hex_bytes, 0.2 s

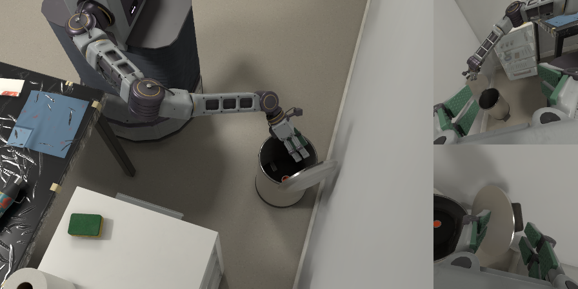R 240 1490 626, 56 66 -50, -7 -57 -82, 66. L -39 1224 1149, -13 41 -90, -98 8 17, 112. Camera 2119, -4 92 40, 100 4 0

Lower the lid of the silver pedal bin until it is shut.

84B8B07B97BC7FC77B690800800800800800800000
